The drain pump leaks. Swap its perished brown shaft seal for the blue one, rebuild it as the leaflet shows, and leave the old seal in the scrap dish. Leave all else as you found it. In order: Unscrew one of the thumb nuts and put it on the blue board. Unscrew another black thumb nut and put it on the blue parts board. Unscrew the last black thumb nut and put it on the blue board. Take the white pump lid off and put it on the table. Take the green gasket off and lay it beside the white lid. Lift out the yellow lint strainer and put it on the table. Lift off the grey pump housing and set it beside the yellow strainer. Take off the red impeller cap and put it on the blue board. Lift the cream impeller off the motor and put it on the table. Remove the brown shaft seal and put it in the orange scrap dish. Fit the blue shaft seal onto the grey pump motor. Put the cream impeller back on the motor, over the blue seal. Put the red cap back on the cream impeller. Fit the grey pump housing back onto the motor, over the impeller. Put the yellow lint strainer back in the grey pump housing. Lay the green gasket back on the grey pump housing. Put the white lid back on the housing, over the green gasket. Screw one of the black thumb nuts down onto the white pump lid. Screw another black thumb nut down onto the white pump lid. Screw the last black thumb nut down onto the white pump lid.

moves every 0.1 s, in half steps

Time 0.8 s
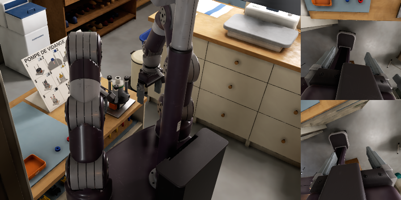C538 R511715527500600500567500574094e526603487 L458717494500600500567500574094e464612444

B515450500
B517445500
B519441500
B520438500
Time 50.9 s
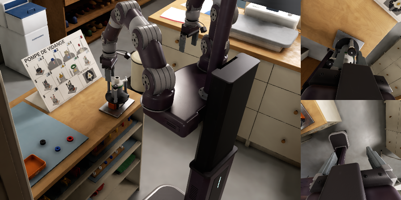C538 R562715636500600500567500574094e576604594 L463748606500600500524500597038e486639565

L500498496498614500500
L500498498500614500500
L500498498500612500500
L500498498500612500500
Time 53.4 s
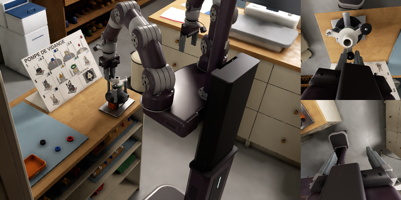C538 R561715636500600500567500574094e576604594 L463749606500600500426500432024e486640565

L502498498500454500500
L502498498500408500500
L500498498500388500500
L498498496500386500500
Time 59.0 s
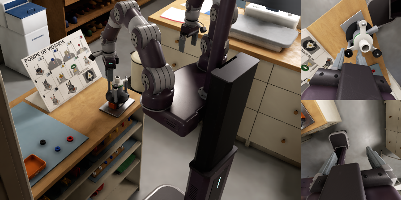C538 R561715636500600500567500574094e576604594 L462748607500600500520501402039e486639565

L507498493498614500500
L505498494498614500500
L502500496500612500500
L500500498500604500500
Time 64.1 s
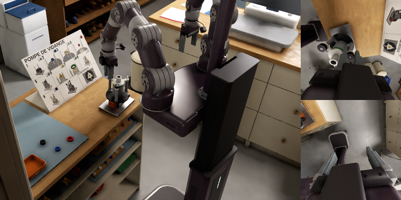C538 R561715636500600500567500574094e576604594 L461747607499600501443499582024e486639565

L498506502
L500506500
L502504500
L502502498
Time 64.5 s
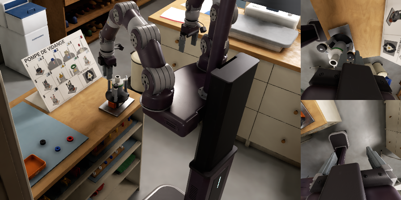C538 R561715636500600500567500574094e576604594 L460748608499600500443500582024e485641566

hold
L504500498500500500515
L504500498500500500514
hold
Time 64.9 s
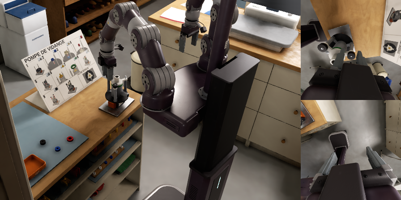C538 R562715636500600500567500574094e576604594 L460748608499600500443500582038e485641566

hold
hold
hold
hold
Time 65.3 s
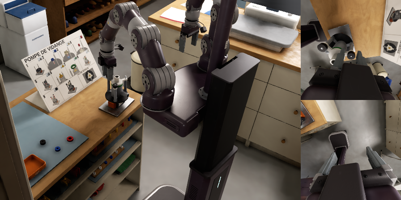C538 R561715636500600500567500574094e576604594 L460748608500600500443500582038e485641566

hold
L502498498
L504498502502508498500
L502500502500546498500
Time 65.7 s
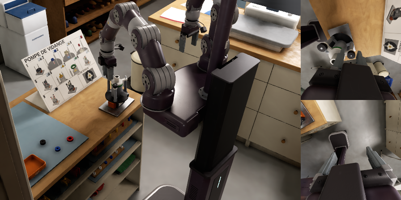C538 R562715636500600500567500574094e576604594 L460748609500600500448500586038e485641566

L500500500500588500500
L502500500500610500500
L502500498500614500500
L502500498500612500500
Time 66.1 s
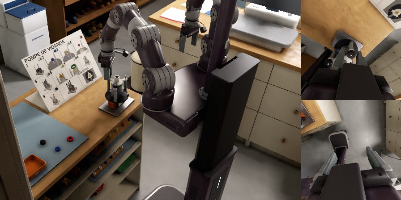C538 R562715636500600500567500574094e576604594 L461749609500600500524500597038e485642566

L502498498502604500500
L500498500500566500500
L500498498500526500500
hold
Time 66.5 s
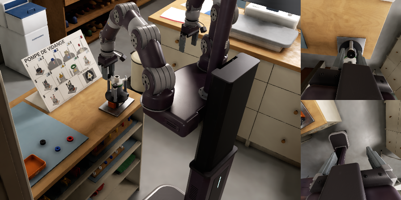C538 R562715636500600500567500574094e576604594 L461749609500600500561500579038e485642566

L500498496500500500462
hold
hold
hold
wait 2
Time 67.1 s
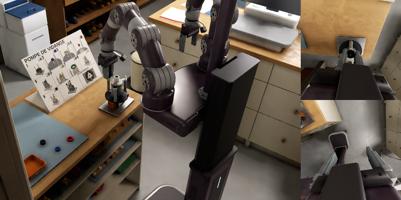C538 R562715636500600500567500574094e576604594 L461749610500600500561500579025e485642566

L500498496500452500500
L500498496500406500500
L502498496500388500500
L502498498500388500500
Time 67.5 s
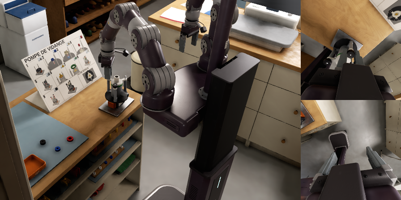C538 R562715636500600500567500574094e576604594 L461749610500600500511500599025e485642566

L502498498500388500500
L502498498500388500500
L502498498500386500500
L502498498500386500500
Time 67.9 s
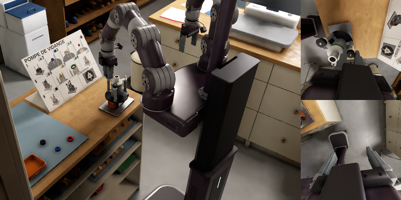C538 R561715636500600500567500574094e576604594 L461749610500600500427500568025e485642567

L502498498500388500500
L500498500500388500500
L500498500500386500500
L500498500500394500515
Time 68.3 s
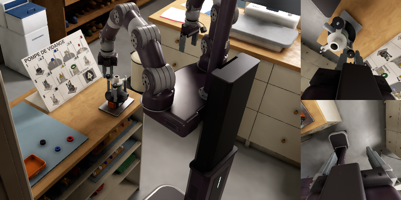C538 R562715636500600500567500574094e576604594 L461749610500600500400500492025e485642567

L500498500500434500513
L500498500500476500500
L500498498500496500500
L500498496500508500500
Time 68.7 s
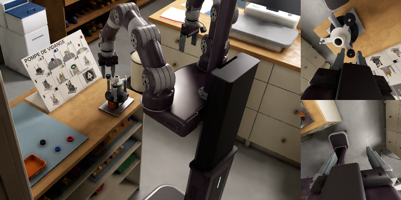C538 R562715636500600500567500574094e576604594 L460749610500600500404500472038e485642567

L500498496502546500500
L500498498502588500500
L500498498500610500500
L500500498500614500500
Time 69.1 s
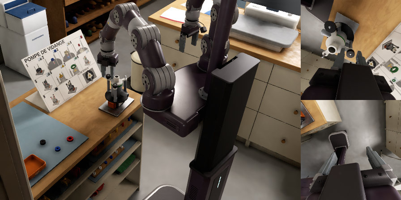C538 R562715636500600500567500574094e576604594 L460748610500600500407500536038e485642567

L500500498500612500500
L500500496500612500500
L500498496500612500500
Re500502500 L500496496500612500500e498494504
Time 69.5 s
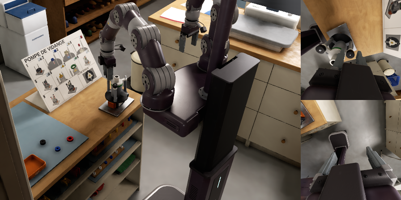C538 R562715636500600500567500574094e576604594 L460749610500600500463500593038e485642567

L500496496500612500500
L500498496500612500500
L500500498500612500500
L500498498500612500500
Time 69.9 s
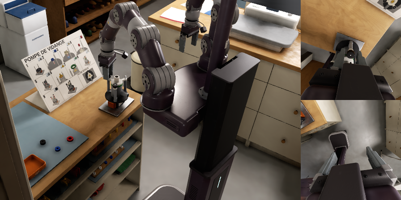C538 R562715636500600500567500574094e576604594 L460749610500600500543500590038e485642567

L500498496500614500500
L500498496500612500500
L498498498500612500500
L498498498500612500500
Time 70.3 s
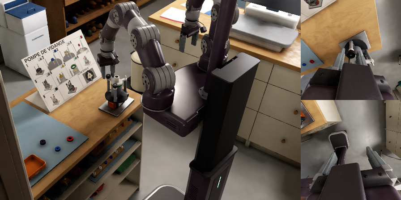C538 R562715636500600500567500574094e576604594 L460749610500600500596500529038e484642567

L500498496500612500500
L502498496500612500500
L502498496500612500500
L500498498500614500500
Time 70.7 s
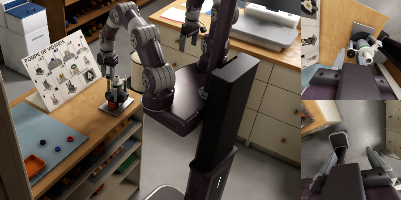C538 R562715636500600500567500574094e576604594 L460749609500600500586500449038e484642567

L500498498500614500500
L500498498500612500500
L500498496502612500500
L498500496502612500500
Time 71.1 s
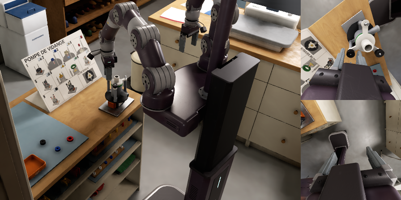C538 R562715636500600500567500574094e576604594 L460748609500600500520500402038e484642567

L498500496500612500500
L500498498500612502500
L502496500502612500500
L502496498500606500500
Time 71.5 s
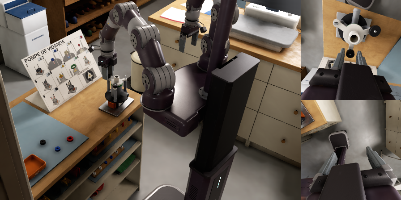C538 R562715636500600500567500574094e576604594 L460748609500600500442500419038e484642567

L500498496500568500500
hold
hold
L500498498500500500462
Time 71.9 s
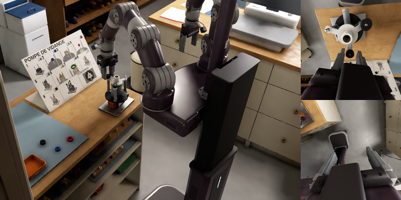C538 R562715636500600500567500574094e576604594 L460748609500600500427500432032e484642567

hold
hold
hold
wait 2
L500498496500452500500
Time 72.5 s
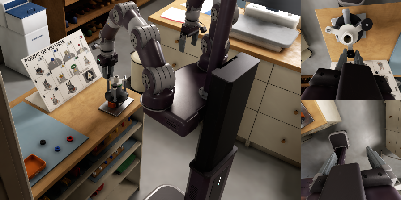C538 R562715636500600500567500574094e576604594 L460748609500600500429500430025e484642567

L500498496500406500500
L500498496500388500500
L500498498500388500500
L500498498500388500500
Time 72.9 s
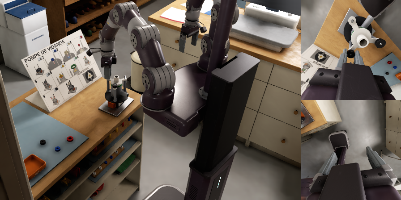C538 R562715636500600500567500574094e576604594 L460748609500600500502500400025e484642567

L500498498500388500500
L500498496500388500500
L500498496500388500500
L503496494500386500500
